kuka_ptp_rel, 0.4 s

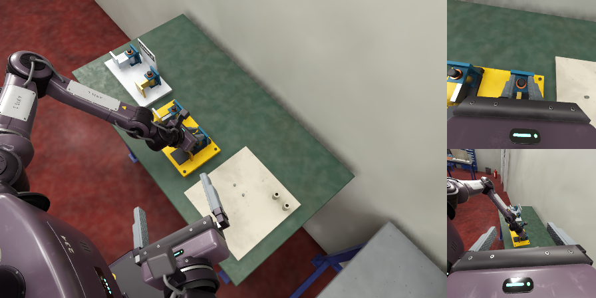R joints 71 46 -8 144 -77 17 -75, 319 -19 1462, 31 88 -36, 93 -20 30, 110. L joints 70 65 -107 107 -16 -44 -67, 550 288 976, 68 9 -72, 13 -99 0, 27. Torso joints 886. Camera 289 -165 1929, 28 33 -90, 81 -59 4

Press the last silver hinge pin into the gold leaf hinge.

R: PTP_REL {A1 0.07, A2 -0.01, A3 0.03, A4 0.06, A5 -0.01, A6 0.03, A7 0.11}
L: PTP_REL {A1 1.60, A2 4.18, A3 2.12, A4 6.25, A5 -4.92, A6 -1.71, A7 1.96}
